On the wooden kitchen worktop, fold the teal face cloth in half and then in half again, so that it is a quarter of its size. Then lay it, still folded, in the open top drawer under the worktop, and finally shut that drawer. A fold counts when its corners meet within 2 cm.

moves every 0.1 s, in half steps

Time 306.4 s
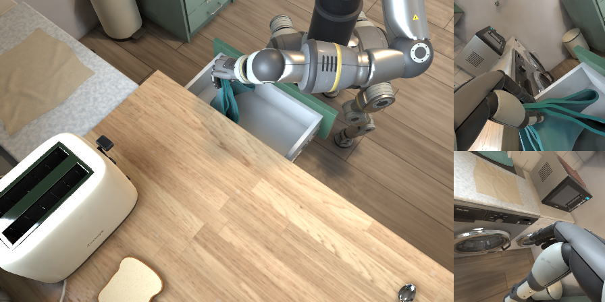C564 R460645485499600500400499492081t513490603i518589604m503589605r489590602l476588586e489601567 L490693398484598511581519444004t517473606i518455606m504457606r489462602l477461592e593657381

L473476527494502492500
L474476525494500492500
L475480521494500492500
L476482519495500493500
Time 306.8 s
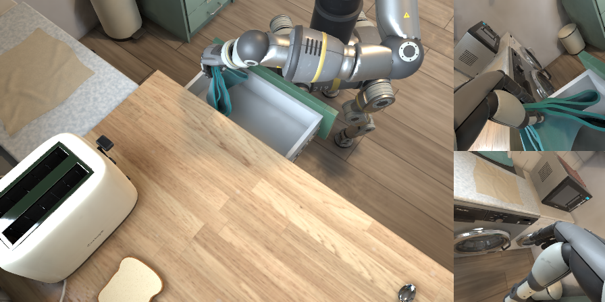C564 R460645485499600500400499492081t513490603i518589604m503589605r489590602l476588586e489601567 L484688403490599506581512443004t517473606i518455606m504457606r489462602l477461592e585653377

L477484518496502492500
L479486516496502492500
L481488513497500495500
L484490513497500497500
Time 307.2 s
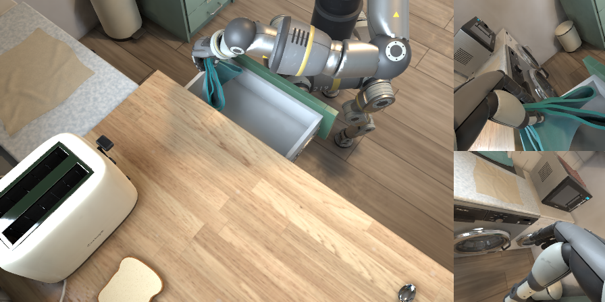C564 R460645485499600500400499492081t513490603i518589604m503589605r489590602l476588586e489601567 L480686406495600504582506443004t517473606i518455606m504457606r489462602l477461592e577651376

L491494508497500497500
hold
hold
L500498500
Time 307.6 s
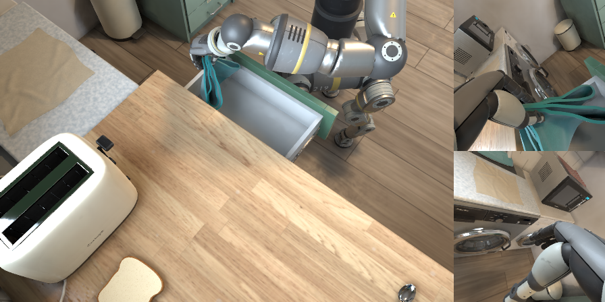C564 R460645485500600500400499492081t513490603i518589604m503589605r489590602l476588586e489601567 L480685406496600502582505443004t517473606i518455606m504457606r489462602l477461592e575651376

hold
hold
hold
hold
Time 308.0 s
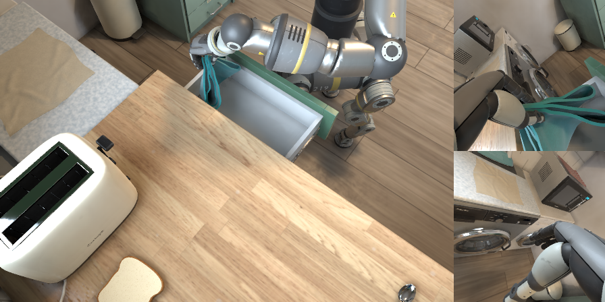C564 R460645485500600500400500492081t513490603i518589604m503589605r489590602l476588586e489601567 L479685406496600502582505443004t517473606i518455606m504457606r489462602l477461592e575651376

hold
hold
hold
hold
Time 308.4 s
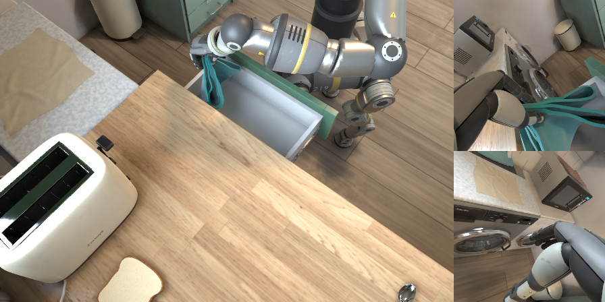C564 R460645485500600500400500492081t513490603i518589604m503589605r489590602l476588586e489601567 L479685406496600502582505443004t517473606i518455606m504457606r489462602l477461592e575651376

hold
hold
hold
hold
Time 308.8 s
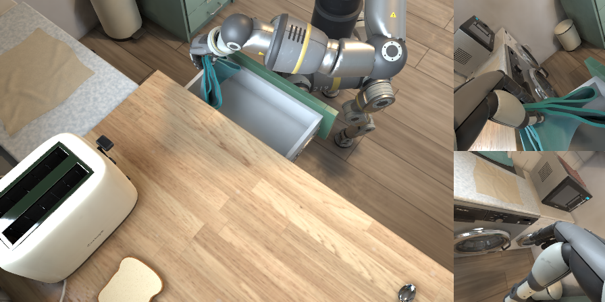C564 R460645485500600500400499492081t513490603i518589604m503589605r489590602l476588586e489601567 L479685406496600502582505443004t517473606i518455606m504457606r489462602l477461592e575651376

hold
hold
hold
hold
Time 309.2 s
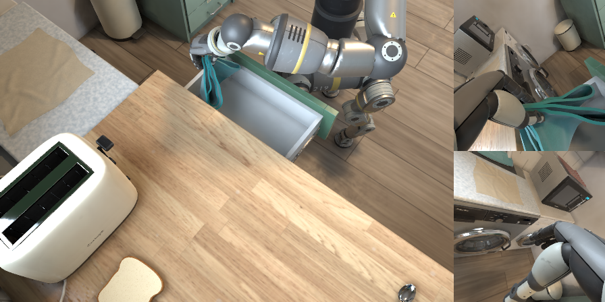C564 R460645485500600500400499492081t513490603i518589604m503589605r489590602l476588586e489601567 L479685406496600502582505443004t517473606i518455606m504457606r489462602l477461592e575651376

hold
hold
hold
hold
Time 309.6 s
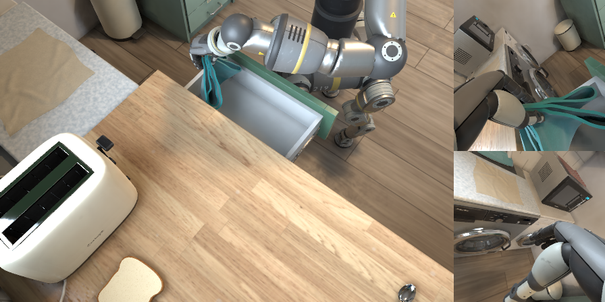C564 R460645485500600500400499492081t513490603i518589604m503589605r489590602l476588586e489601567 L479685406496600502582505443004t517473606i518455606m504457606r489462602l477461592e575651376

hold
hold
hold
hold
hold
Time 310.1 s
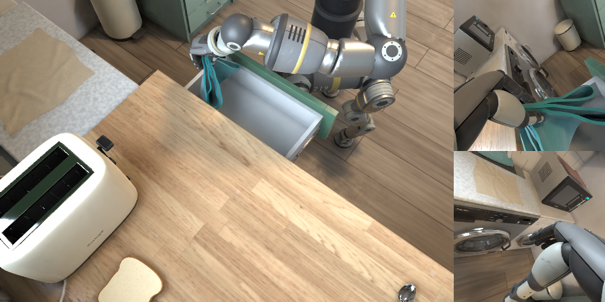C564 R460645485500600500400499492081t513490603i518589604m503589605r489590602l476588586e489601567 L479685406496600502582505443004t517473606i518455606m504457606r489462602l477461592e575651376

hold
hold
hold
hold
L497504500500504500500
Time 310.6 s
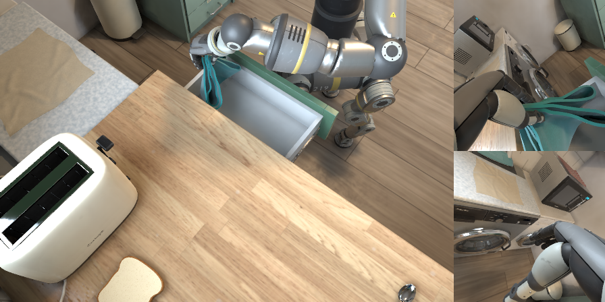C564 R460645485500600500400499492081t513490603i518589604m503589605r489590602l476588586e489601567 L479685406496600502582505443004t517473606i518455606m504457606r489462602l477461592e575651376

L496506499500506500500
L494508498501508498500
L495510496501508498500
L495514496500510500500
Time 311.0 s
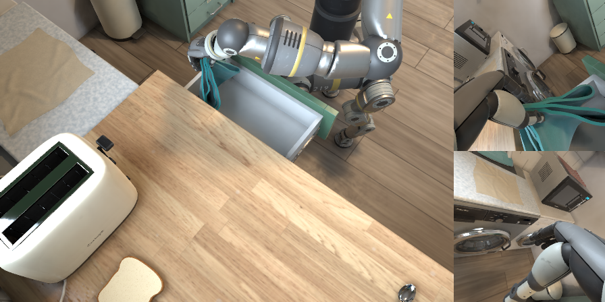C564 R460645485500600500400499492081t513490603i518589604m503589605r489590602l476588586e489601567 L478687406496600503578505438004t517473606i518455606m504457606r489462602l477461592e573652377

L497516495500510500500
L498516493500512500500
L501518490500512500500
L503522487500510500500
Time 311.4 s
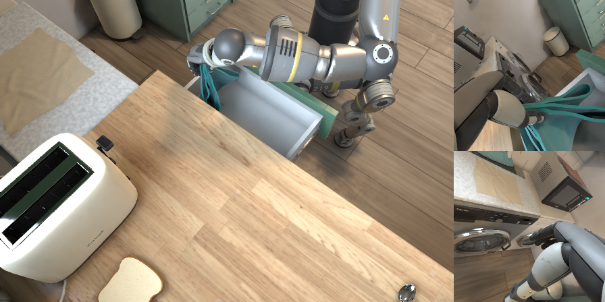C564 R460645485500600500400499492081t513490603i518589604m503589605r489590602l476588586e489601567 L478691404496600504573506431004t517473606i518455606m504457606r489462602l477461592e572654378

L509524484502508501500
L515526479502506501500
L519526477502506501500
L522528477502506501500
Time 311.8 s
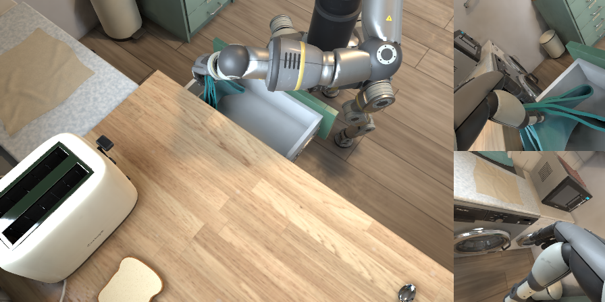C564 R460645485500600500400499492081t513490603i518589604m503589605r489590602l476588586e489601567 L481696400495600505569507428004t517473606i518455606m504457606r489462602l477461592e575655378

L522528477502506501500
L522526480502502501500
L521522481
L521520484502498501500
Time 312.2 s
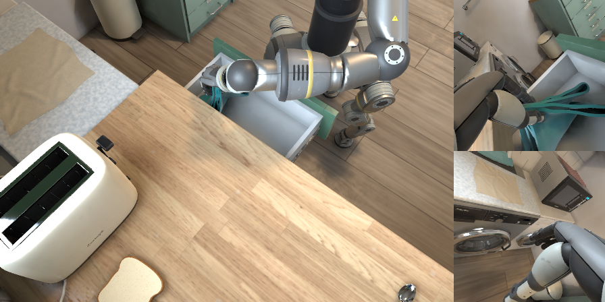C564 R460645485500600500400500492081t513490603i518589604m503589605r489590602l476588586e489601567 L486702396494600507568509427004t517473606i518455606m504457606r489462602l477461592e579655379

L520518485503498503500
L519516487503498503500
L519514487500498503500e521496500
L517512489502498501500e518496500
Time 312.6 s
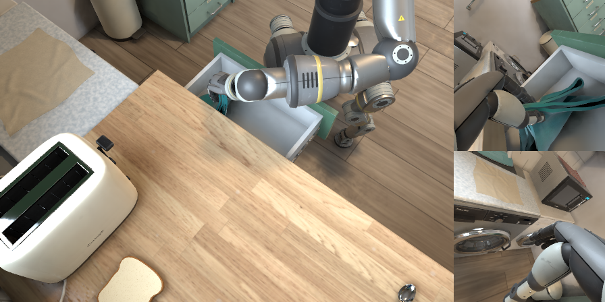C564 R460645485500600500400500492081t513490603i518589604m503589605r489590602l476588586e489601567 L490705393492599508569511429004t517473606i518455606m504457606r489462602l477461592e584656379

L513510490502498501500e514500502
Le507502501
L501502498
hold
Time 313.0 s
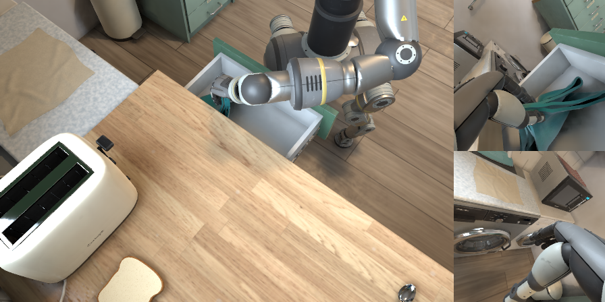C564 R460645485500600500400500492081t513490603i518589604m503589605r489590602l476588586e489601567 L491706392492599509570512429004t517473606i518455606m504457606r489462602l477461592e585656379

hold
hold
hold
L507504498502500501500
L512508495503500503500
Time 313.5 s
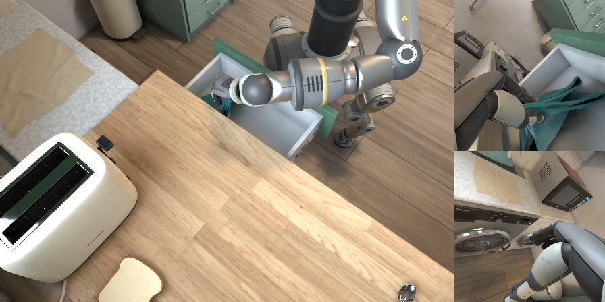C564 R460645485500600500400500492081t513490603i518589604m503589605r489590602l476588586e489601567 L492707391491599509570513430004t517473606i518455606m504457606r489462602l477461592e586656379

L518512494503500503500
L521512491503500503500
L523514491503500503500
L522516492502500504500
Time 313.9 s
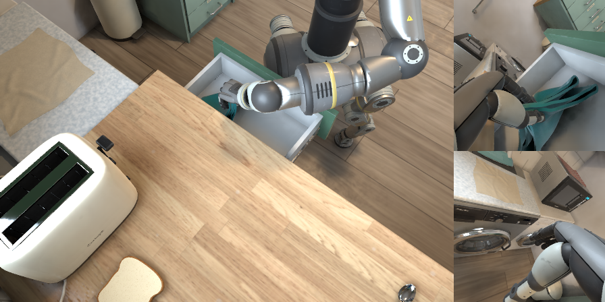C564 R460645485500600500400500492081t513490603i518589604m503589605r489590602l476588586e489601567 L496709390489599512570516430004t517472606i518454607m504457606r489462602l477461592e590657381

L522516492503500505500
L522516492506500505500
L522516492506498505500
L519514493506498505500
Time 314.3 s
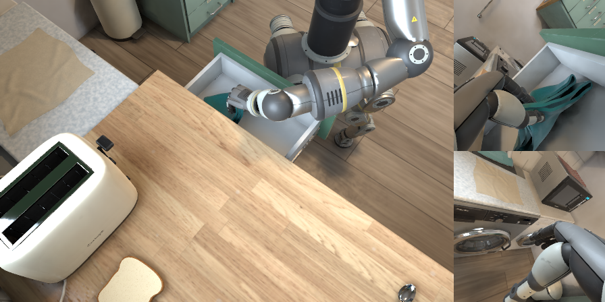C564 R460645485500600500400500492081t513490603i518589604m503589605r489590602l476588586e489601567 L501713388485598515569522431004t517472606i518454607m504457606r489462602l477461592e595660384

L518512491505498507500
L516514493505498507500
L514512496506498505500
L510508498505498504500
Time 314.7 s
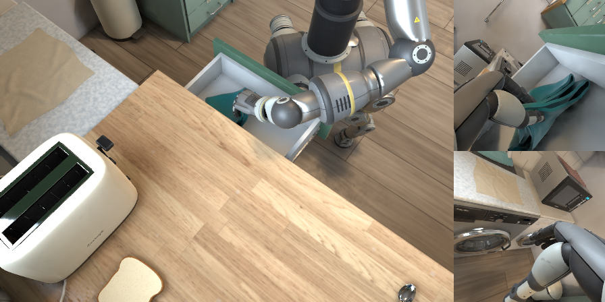C564 R460645485500600500400500492081t513490603i518589604m503589605r489590602l476588586e489601567 L504715387480596519569527433004t517472606i518454607m504457606r489462602l477461592e598663387

L504504498
hold
hold
hold
L501500498502500501500
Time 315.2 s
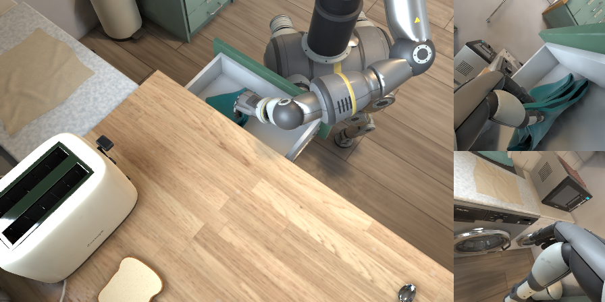C564 R460645485500600500400499492081t513490603i518589604m503589605r489590602l476588586e489601567 L504716387479596519569528434004t517472606i519454607m504457606r489462602l477461592e598664387

L503502497505498504500
L505504494506498505500
L508506494506498508500
L508508494508498509500
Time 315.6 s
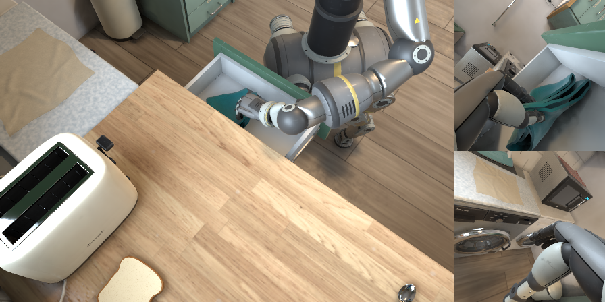C564 R460645485500600500400500492081t513490603i518589604m503589605r489590602l476588586e489601567 L505717386475594523569534436004t517472606i519454607m504457606r489462602l477461592e599666389

L509508492508498509500
L508506491506496508500
L508508494506496508500
L508508494509498508500
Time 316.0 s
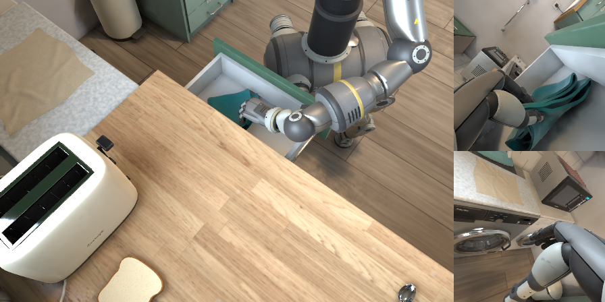C564 R460645485500600500400499492081t513490603i518589604m503589605r489590602l476588586e489601567 L507718385468591528568542440004t517472606i519454607m504457606r489462602l477461592e600669392

L506508492509498508500
L508508491506498508500
L508508494506498508500
L506508492506498508500
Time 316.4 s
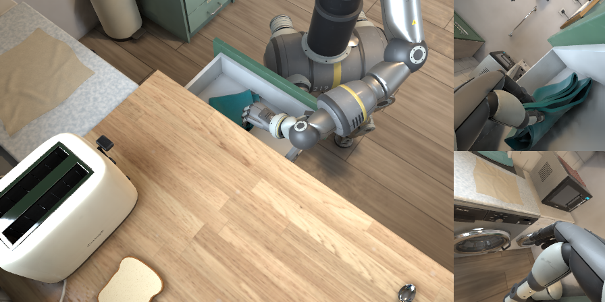C564 R460645485500600500400499492081t513490603i518589604m503589605r489590602l476588586e489601567 L508719383463587532566549444004t517472606i519454607m504457606r489462602l477461592e600672395

L506508492506498508500
L507510495506496508500
L507510495505498507500
L505508494503498505500
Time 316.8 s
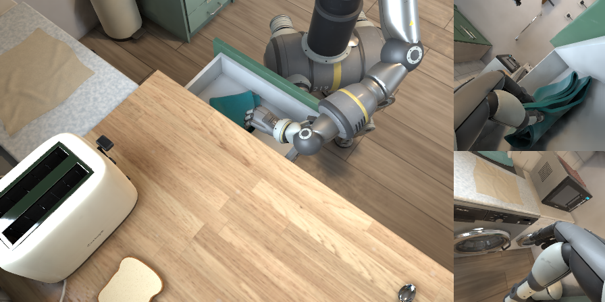C564 R460645485500600500400499492081t513490603i518589604m503589605r489590602l476588586e489601567 L509721382458584535564555447004t517472606i519454607m504456606r489462602l477461592e599674397

L502504494503498503500
hold
hold
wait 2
L501502498
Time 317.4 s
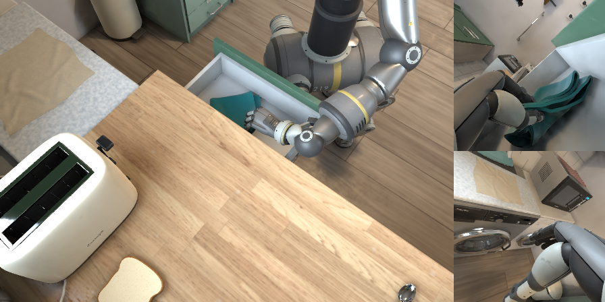C564 R460645485500600500400499492081t513490603i518589604m503589605r489590602l476588586e489601567 L509722381457583535565556448004t517472606i519454607m504456606r489462602l477461592e599675397

L503504497498500499500
L504506495497500497500
L507506495497498497500
L507506495495498496500
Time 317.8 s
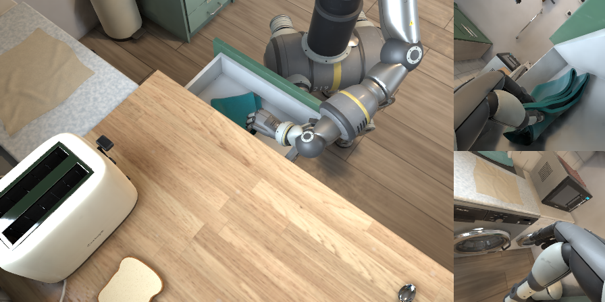C564 R460645485500600500400500492081t513490603i518589604m503589605r489590602l476588586e489601567 L511723380458584533566554447004t517472606i519454607m504456606r489462602l477461592e599674397

L507506495495498496500e506490492
L504508495497498495500
L505510497497498495500
L505508497497498495500
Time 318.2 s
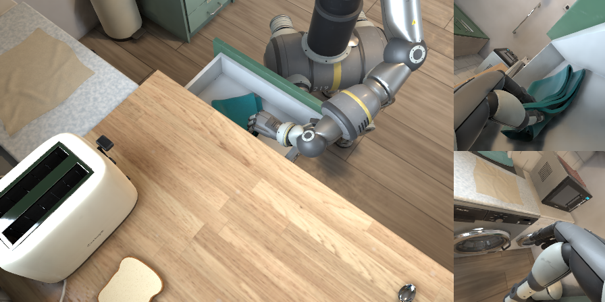C564 R460645485500600500400499492081t513490603i518589604m503589605r489590602l476588586e489601567 L512725379461587530569549447004t517472606i519454607m504456606r489462602l477461592e600673396

L504506498497498497500
L503504497
L501502498498500499500
L500500500
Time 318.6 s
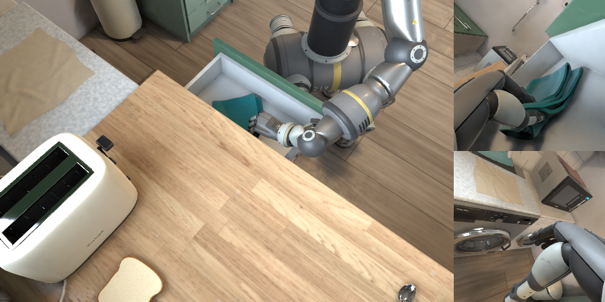C564 R460645485500600500400500492081t513490603i518589604m503589605r489590602l476588586e489601567 L512725379462588529570548446004t517472606i519454607m504456606r489462602l477461592e601672396

hold
hold
L499490502
L497480503
L496474505
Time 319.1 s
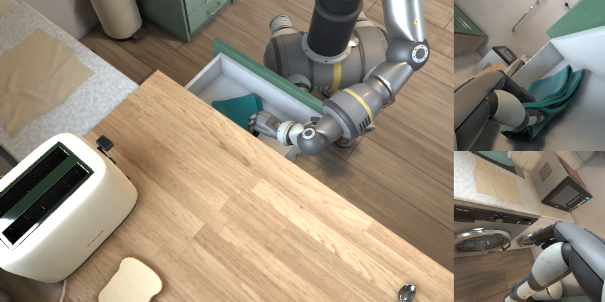C564 R460645485500600500400500492081t513490603i518589604m503589605r489590602l476588586e489601567 L512723379462588529570548446004t517472606i519454607m504456606r489462602l477461592e602672396

L495472506
L493468505
L493466505
L492464506498498499500
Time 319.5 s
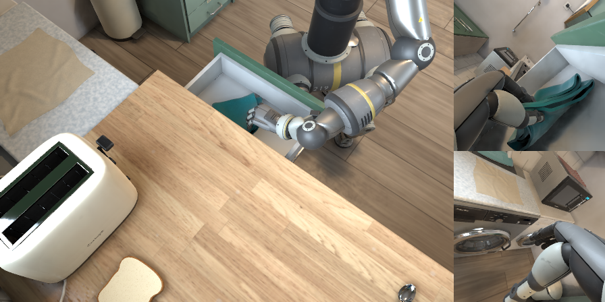C564 R460645485500600500400500492081t513490603i518589604m503589605r489590602l476588586e489601567 L511717380462588529570548446004t517472606i519454607m504456606r489462602l477461592e604670395

L488462508
L487460510500500497500
L487458510498502496500
L484456513498502496500e505474478
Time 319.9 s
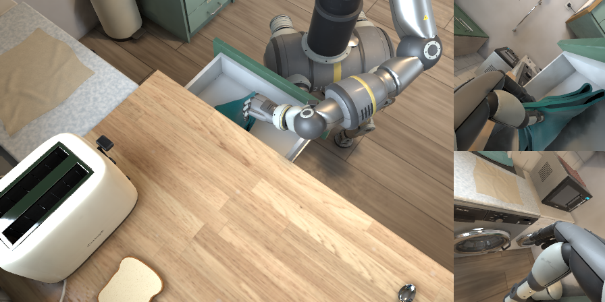C564 R460645485500600500400500492081t513490603i518589604m503589605r489590602l476588586e489601567 L508709382464589528571545446004t517472606i519454607m504457606r489462602l477461592e605666392

L483456517497502497500
L479458522495502496500
L476460522497502495500
L474460522497502495500
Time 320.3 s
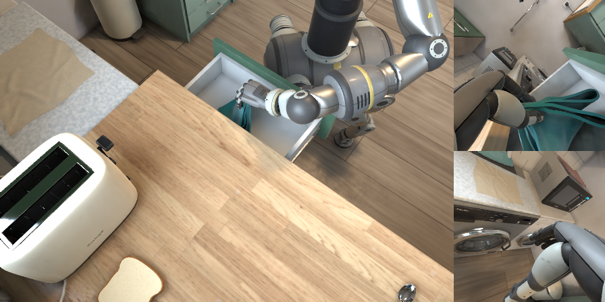C564 R460645485499600500400499492081t513490603i518589604m503589605r489590602l476588586e489601567 L504700386467591526572542444004t517472606i519454607m504457606r489462602l477461592e605661388

L472460524495502493500
L469462524495502493500
L467464524495504493500
L467466524494504495500
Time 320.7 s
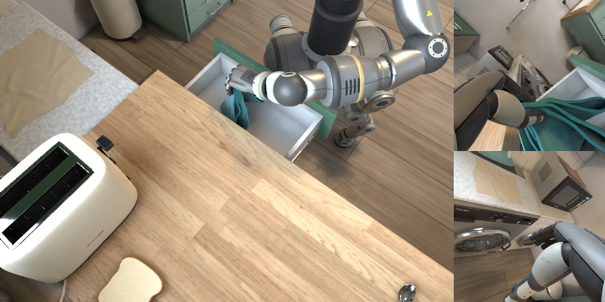C564 R460645485499600500400499492081t513490603i518589604m503589605r489590602l476588586e489601567 L498692391472593523572536441004t517472606i519454607m504457606r489462602l477461592e601656382

L468470526494502495500e471464473
L468478526495502493500
L468486526495504493500
L467492524495504493500
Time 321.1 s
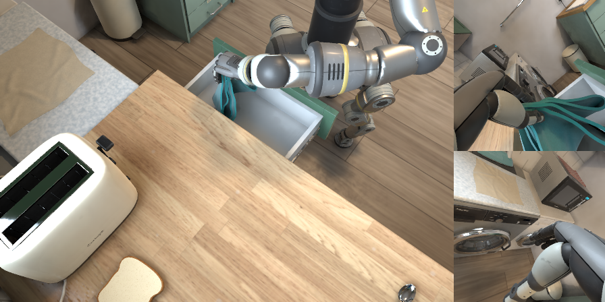C564 R460645485499600500400499492081t513490603i518589604m503589605r489590602l476588586e490601567 L491687397477595520573530438004t517472606i519454607m504457606r489462602l477461592e593649377

L467494524494504495500
L471494522495504496500
L472494521495504496500
L473496519497502495500
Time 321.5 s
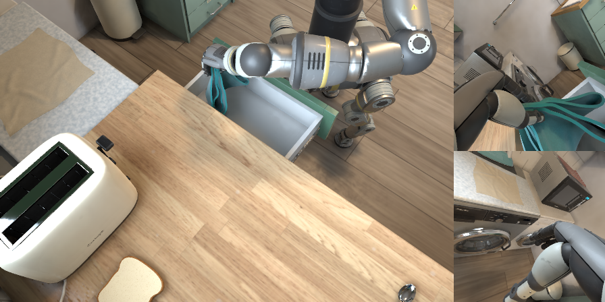C564 R460645485499600500400499492081t513490603i518589604m503589605r489590602l476588586e490601567 L485686402481597517572525435004t517472606i519454607m504457606r489462602l477461592e585644374

L475498518497502495500
L476500516495502496500
L479498516497502497500e473500498
L487498510498502499500e483498499
